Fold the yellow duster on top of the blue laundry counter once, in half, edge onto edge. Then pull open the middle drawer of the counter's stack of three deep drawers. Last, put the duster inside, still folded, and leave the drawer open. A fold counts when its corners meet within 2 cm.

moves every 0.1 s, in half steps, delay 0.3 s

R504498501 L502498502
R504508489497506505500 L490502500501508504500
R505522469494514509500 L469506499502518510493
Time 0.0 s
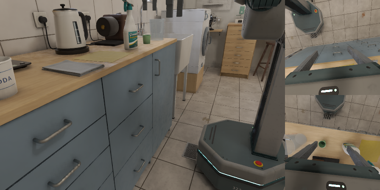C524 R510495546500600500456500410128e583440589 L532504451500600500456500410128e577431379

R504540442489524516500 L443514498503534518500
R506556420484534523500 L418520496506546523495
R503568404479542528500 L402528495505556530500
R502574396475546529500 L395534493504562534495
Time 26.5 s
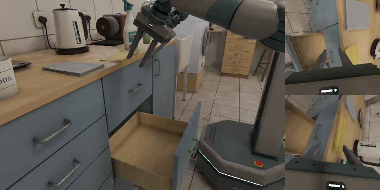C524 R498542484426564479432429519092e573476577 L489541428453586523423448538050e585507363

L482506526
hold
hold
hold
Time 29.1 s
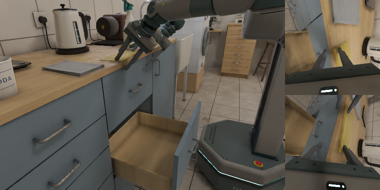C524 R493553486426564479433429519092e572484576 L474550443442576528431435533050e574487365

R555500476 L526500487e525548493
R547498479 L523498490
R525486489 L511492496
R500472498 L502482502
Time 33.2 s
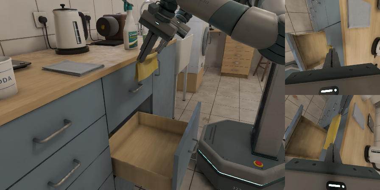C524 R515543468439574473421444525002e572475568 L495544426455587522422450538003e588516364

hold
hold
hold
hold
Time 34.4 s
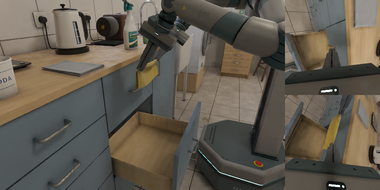C524 R515550467439574473421444525002e572481567 L495551426455587522422450538003e591520364

Le501462486
Le503450481
Le503448481
L502496500e501448484
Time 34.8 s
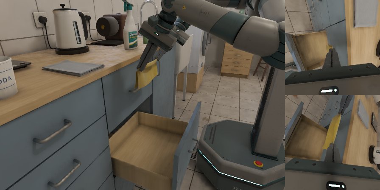C524 R515550468439574473421444525002e572481567 L495551426455587522422450538003e591519364

Le499450486
Le500452488
Le500460490
hold
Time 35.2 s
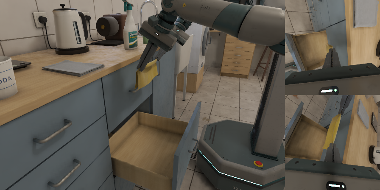C524 R515550468439574473421444525002e572481568 L495551426455587522422450538003e591511361

hold
hold
hold
L502498502
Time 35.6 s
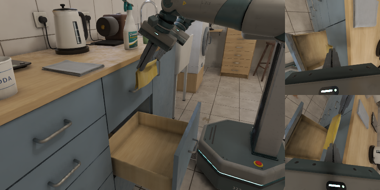C524 R515550468439574473421444525002e572481568 L495551426455587522422450538003e592505359

R504502501 L504504501
R504510501e501508494 L502512502e498510500
R504522501e501520494 L502522502e500520498
R502534500e501534494 L502532500e498534500
R502542500e499546494 L502540500e500540498
R502550500e499554496 L502550502e500548500
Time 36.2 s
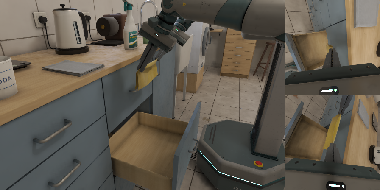C524 R515551468439574473421444525002e572481567 L495552426455587522422450538003e592505359

R502556502e499556496 L502554502e500548500
R502552502e499554496 L502552502e500546500
R502546502e499550496 L502546500e500544500
R504540499e499546496 L504542499e500542500
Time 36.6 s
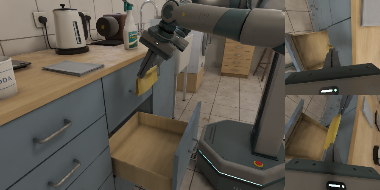C524 R515559467439574473421444525002e572487567 L495560426455587522422450538003e592511359

R504540501e499544496 L504540501e498540500
R504538501e499542496 L502536502e498540498
R502546502e499550496 L502544502e498544498
R502548502e499552496 L502546500e498550500
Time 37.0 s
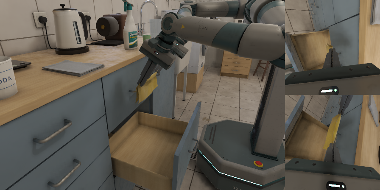C524 R515567467439574473421444525002e572495567 L495568426455587522422450538003e592519359

R502548500e499554496 L502548500e498548500
R502546500e499552496 L502546500e498548500
R502546500e499552496 L502546502e498548500
R502544502e499548496 L502544502e498546500
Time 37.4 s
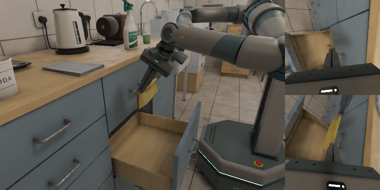C524 R515575468439574473421444525002e572503567 L495576426455587522422450538003e592527359

R502544502e499548496 L502544502e498544500
R502542502e499546496 L502542502e498542500
R502542502e499546496 L502540500e498540500
R502540502e499544496 L502538500e498540500
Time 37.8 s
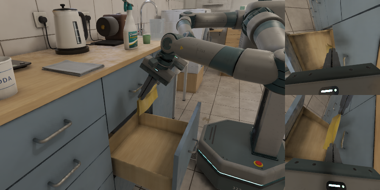C524 R515583467439574473421444525002e572511567 L495584426455587522422450538003e592535359

R502538502e499544496 L502538500e498540498
R502544500e499550496 L502544502e498546498
R502550500e499556496 L502550502e498552500
R502548500e499552496 L502548502e498550500
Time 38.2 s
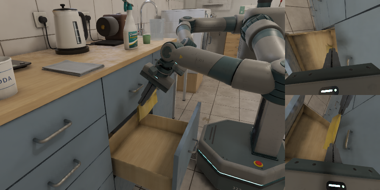C524 R515590468439574473421444525002e572518567 L495591426455587522422450538003e592542359

R502548502e499552496 L502548500e500548500
R504544501e499548496 L502542500e500544498
R504550501e499554496 L502548500e500550500
R502544502e499550496 L502544502e498546500
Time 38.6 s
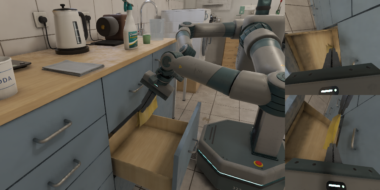C524 R515599467439574473421444525002e572527567 L495599426455587522422450538003e592550359

R502542500e499548496 L502542502e498544500
R502540500e499546496 L502540502e498542500
R502540502e499544496 L502540500e498542500
R502542502e499546496 L502540500e498542500
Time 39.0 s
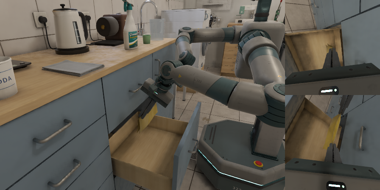C524 R515607468439574473421444525002e572535567 L495607426455587522422450538003e592558359

R502542502e499546496 L502542500e500542498
R502546500e499552496 L502546502e498548500
R502546500e499552496 L502546502e498548500
R502546500e499550496 L502544502e498548500
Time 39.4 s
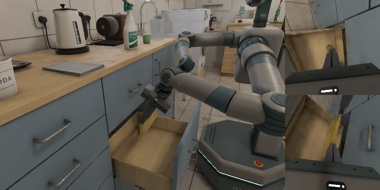C524 R515614468439574473421444525002e572542567 L495614426455587522422450538003e592565359

R502540502e500546498 L502538500e498546500
R502530502e500538498 L502530500e498542500
R502518502e500526498 L502520500e498530500
hold
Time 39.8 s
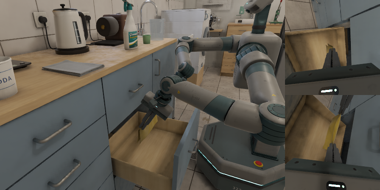C524 R515622467439574473421444525002e572550567 L495622426455587522422450538003e592573359

hold
hold
hold
R500504502 L500502502
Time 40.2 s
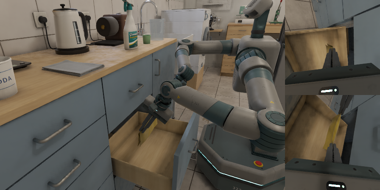C524 R515625467439574473421444525002e572554567 L495626426455587522422450538003e592579359

R496526503 L496524503
R492554503 L493552505
R487586506 L487584506
R485606507500502498500 L485604509
R489612506497502496500 L489608506500500498500
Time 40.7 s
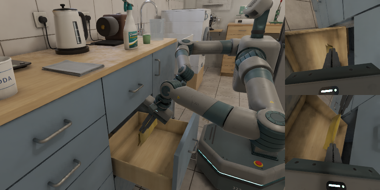C524 R515626468439574473421444525002e572555567 L495627426455587522422450538003e591579359

R498606500497500492500 L498604502497500494500e467468506
R513594494494500489500e506562491 L513594494494500489500e463462509
R525584489491500483500 L526584489491500483500e459456509
R536576485490500479500 L536576483490500479500e457452512
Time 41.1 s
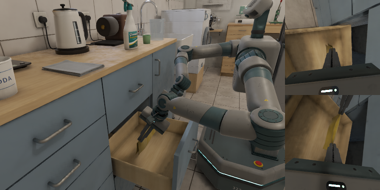C524 R512642469440575473420445525002e572566566 L493643427456587522422451538003e589578360

R540572483488500478500 L542572482489500475500e448444517
R543570480487500474500e514566499 L543570480487500474500
R545566480487500472500e519578503 L545566480487500472500
R547562479484500470500 L547562477484500470500
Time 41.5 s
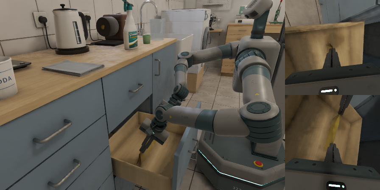C524 R515657467446578470416453527002e574576565 L495658426463591518418458540003e583572361

R549556479484500470500 L547556477484500468500
R545552480484500470500 L547552477484500468500e399422571
R540544483487500474500 L541544480487500472500e406434574
R526530487491500481500 L528528487491500481500e433452557
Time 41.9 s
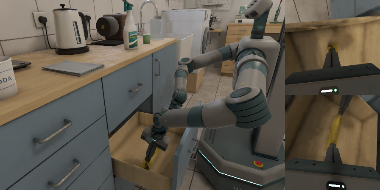C524 R521667464456583465411466530002e576587565 L501668423475596513414472542003e572561366

R515514493
hold
hold
hold
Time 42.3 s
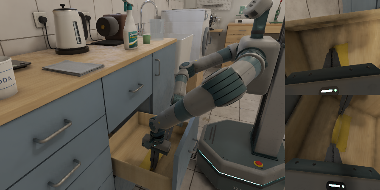C524 R529677461471586457407485532002e578594565 L509678420493600504410491543003e558550376

hold
hold
R502498502500500500514 L502498500500500500513
hold
hold
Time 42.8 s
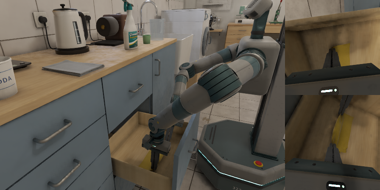C524 R529677460472586457406486532002e578595565 L509678419494600503410493544003e557549378

hold
hold
hold
hold
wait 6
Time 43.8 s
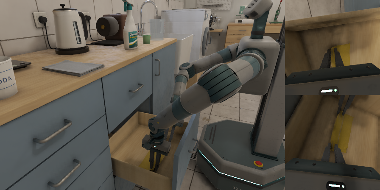C524 R529677460473586457406486532016e578595565 L509679419494600503410493544016e557549378

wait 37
R508494497497500496510 L510492498497500496510
R519486491496500491500 L521484492496500491500
R526476487494500487513 L528474489494500487513
R528466487494500487500 L528466487494500487500
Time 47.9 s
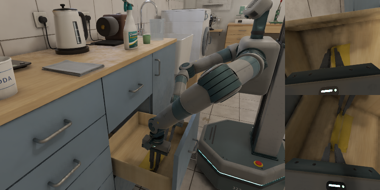C524 R529677460473586457406486532016e578595565 L509679419494600503410493544016e557549378

R515452495497500494500 L517452493497500492500
R497434505501500504500 L496432503500500502500e553522456
R480414512506500511500 L480414512504500511500e587572429
R468400516509500517500 L470400516507500517500e607622426
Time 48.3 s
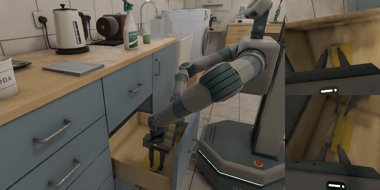C524 R533675459478586454406493533040e578594566 L513676418500600501410499544039e558548377

R466392516509500519500 L466390516510500521500e603642441
R470384514510500521500 L470382514510500521500
R476376512510500521500 L475374511510500521500
R483370509510500521500 L483370505508500521500
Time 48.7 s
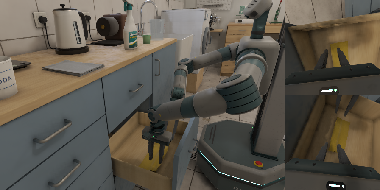C524 R530662460474586456406488533040e576586568 L511663419496600503410495544039e570557367

R489376506509500519500 L491376504507498519500
R494396503507500515500 L494394501505500515500
R496426503506500511500 L498424500504500511500
R498458502 L498456500
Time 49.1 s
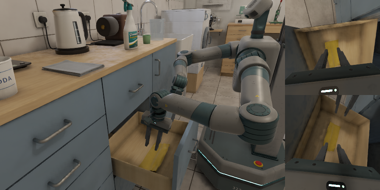C524 R526643462464585461408476532040e573572569 L506644421485598509412482543039e583576362

hold
hold
hold
L502496500
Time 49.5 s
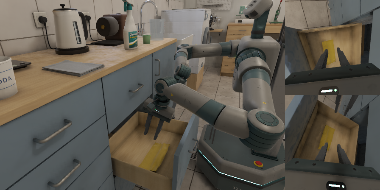C524 R525629463458583464410468531040e572562569 L505630421477597512413474543039e586581362

R502498500500500500540
R502498500500500500540
R502498500500500500540
R502498502500500500540
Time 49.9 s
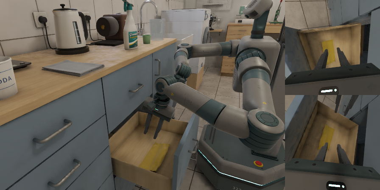C524 R525628463458583464410468531040e572561569 L505629421477597512413474542039e586581362

R502498502500500500540
R502498502500500500516
hold
hold
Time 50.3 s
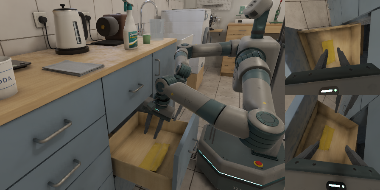C524 R525628462458583464410468531112e572561569 L505629421477597512413474542039e586581362

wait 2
R502500500 L502502502
R502512500e500514498 L502514502e498510498
R502532500e500532498 L502532502e498530498
R502550500e500552500 L502548500e498548500
R500556500e500558500 L502556500e498556500
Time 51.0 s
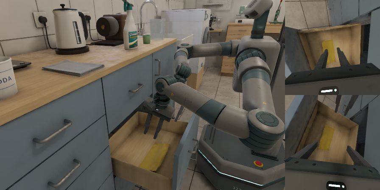C524 R525628463458583464410468531128e572561569 L505629421477597512413474542039e586581362

R500552502e500558500 L502552500e498556500
R502540502 L502540500e500544500
Le498522500
hold
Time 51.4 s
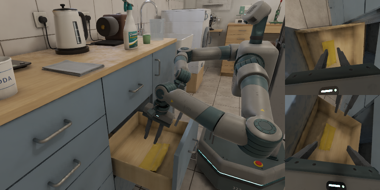C524 R525637462458583464410468531128e572568569 L505637421477597512413474543039e586587362

hold
hold
R506526497497502494485 L508524499497500494504
R513552494496506487464 L513552496494498491511
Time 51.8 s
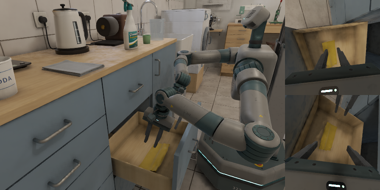C524 R525640463458583464410468531128e572573569 L505641421477597512413474543039e586592362

R519584493494510479500 L519584493493498485500
R523598490493512475480 L523600490491498483506
R525608489493512473500 L526608489491500481500
R526608489493512473488 L526608489491500481504
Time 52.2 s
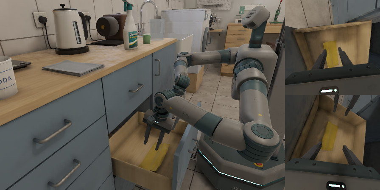C524 R526646462461585464410472533092e572576568 L506646421480598510412478543050e585592362

R525594489494510477500 L525594489493500483500
R521574490494510481500 L519574491494500487500
R513546494 L513544494
hold
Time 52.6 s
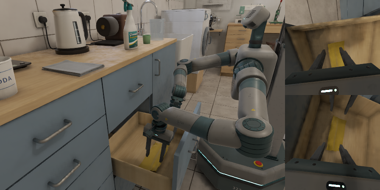C524 R529663460472589463409488540059e573588566 L510665419491599505410490543060e582587362

hold
hold
hold
hold
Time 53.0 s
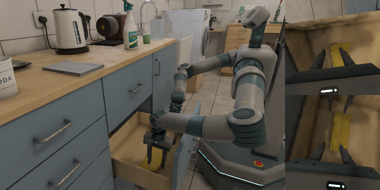C524 R531671459477590462410495543059e575596564 L512672418495600502410495543060e577580364

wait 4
R504502497497500492485 L504502499497500492484e451416523
R505508493493500485500 L507508495493500485500e416370550
R504514491490500479481 L507512493488500480485
R505520493491500481500 L507516495491500481500
R503522493494500487500 L506522497494500487500
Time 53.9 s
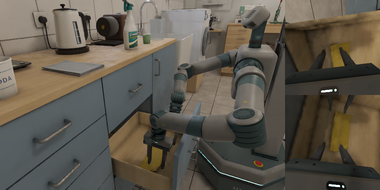C524 R532672459477590462410495543059e575596564 L512673418496600503410495543055e576578364

R503524495 L504524499
R502522498 L502522500
R502516502 L502514502
R502508502498500500500 L502506502500500500500
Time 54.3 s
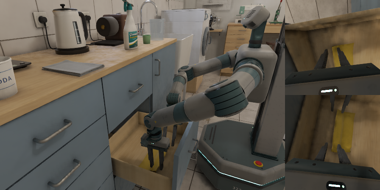C524 R532675458487590458410507543040e576600562 L513676417507600497410507543040e561559374

hold
hold
R500498500500500500500
hold
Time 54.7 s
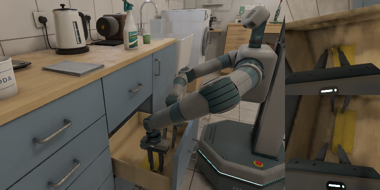C524 R532678457488589457410508543041e577602562 L513679417508600496410509543040e558558377

hold
hold
hold
L502498500
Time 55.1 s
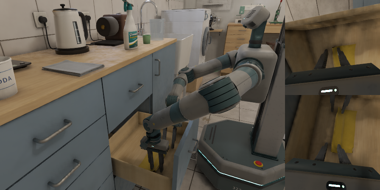C524 R532678457488589457410509543040e577603562 L513679417508600496410509543040e558558377

R500500500 L500500500
R496502503 L496502503
R493502505500500500489 L493500505500500500490
R489500506 L489500506
R489500506500500500491 L489500506500500500491
R489500506 L489500506
R489500506500500500490 L489498506500500500490
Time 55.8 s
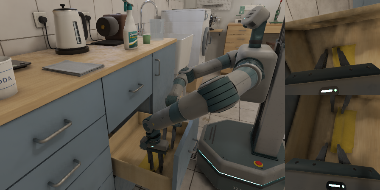C524 R532679458488589457410509543029e577603562 L512680418508600496410509543029e557558378

R489500506 L491498506
R491498506500500500496 L491496504500500500497
R493496505 L492494503
R495496505 L494494503500500500497
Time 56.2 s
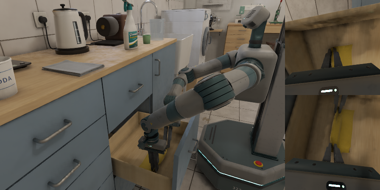C524 R530679459488589457410509543010e577603561 L510680419508600496410509543010e554557380

hold
L500496502500500500504
L500496500
R502498502500500500495 L502496500500500500495
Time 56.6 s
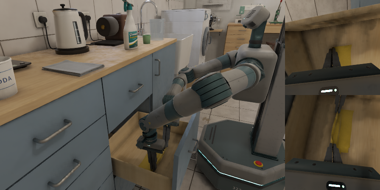C524 R528678459488589457410509543004e577603561 L509680419508600496410509543003e553556382

hold
hold
hold
hold
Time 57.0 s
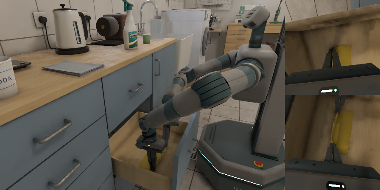C524 R528678459488589457410509543003e577603561 L508680420508600496410509543005e553556382

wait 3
R498488500503500508500 L498484500501500508500
R494476503506500513500 L494474501504500513500
R492464503509500519500 L492462503507500519500
R491458506509500519500 L489456506510500521500
R487454508510500521500 L487452506510500521500
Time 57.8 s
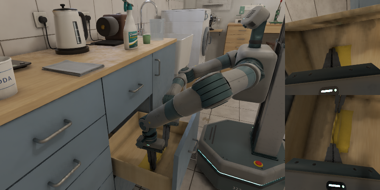C524 R528678460487589457410507543002e577603562 L508679420507600497410508543003e553556381

R483450509510500523500 L483450509510500523500
R478446512511500525500 L478446514512500522500e585626442
R472442515512500524500 L473444517512500524500e580646457
R469440518512500524500 L468442516513500526500
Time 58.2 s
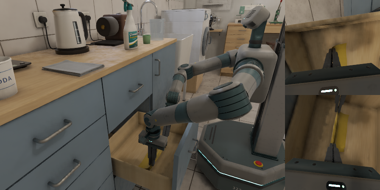C524 R526671460477590462410495543002e575596563 L506672420496600502410495543003e564561372

R466440516513500526500 L468440514511498526500
R463444519513500526500 L464444517511498526500
R459450520513500526500 L459448520511498526500
R452456525511500526500 L451456523511500526500
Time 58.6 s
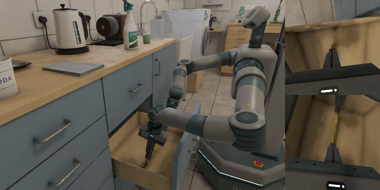C524 R521662463465588468412480542002e573588563 L501663423482598510412480542003e578582364

R448464526511500525500 L447462524511500525500
R448470526510500523500e500492500 L448468526511500525500
R454476525510502521500 L453474523510500521500
R470482516 L470482516507500515500
